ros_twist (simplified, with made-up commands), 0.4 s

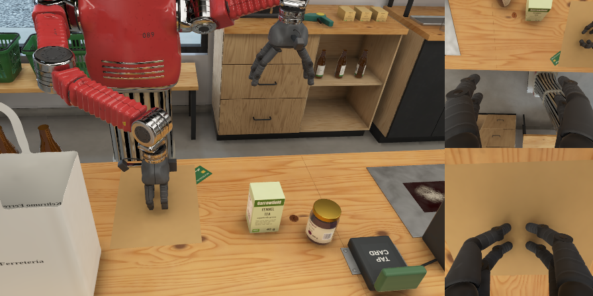R 588 83 15, 0 0 -100, -100 0 0, 24, tips 18 -20 147, 18 20 147, -18 20 147, -18 -20 147. L 459 413 308, 0 0 -100, 0 -100 0, 126, tips 18 74 147, 18 -74 147, -18 -74 147, -18 74 147. Camera 1302 134 730, -79 13 -60, 12 99 5

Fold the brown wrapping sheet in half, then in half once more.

right_twist: {linear: {x: -0.001, y: 0.000, z: -0.010}, angular: {x: 0.00, y: 0.00, z: 0.00}}
right_gripper: {position: 0.024}
right_thumb: {thumb_x: 0.000, thumb_y: 0.000, thumb_z: 0.000}
right_index: {index_x: 0.000, index_y: 0.000, index_z: 0.000}
right_middle: {middle_x: 0.000, middle_y: 0.000, middle_z: 0.000}
right_ring: {ring_x: 0.000, ring_y: 0.000, ring_z: 0.000}
left_twist: {linear: {x: -0.001, y: 0.000, z: 0.000}, angular: {x: 0.00, y: 0.00, z: 0.00}}
left_gripper: {position: 0.126}
left_thumb: {thumb_x: 0.000, thumb_y: 0.000, thumb_z: 0.000}
left_index: {index_x: 0.000, index_y: 0.000, index_z: 0.000}
left_middle: {middle_x: 0.000, middle_y: 0.000, middle_z: 0.000}
left_ring: {ring_x: 0.000, ring_y: 0.000, ring_z: 0.000}
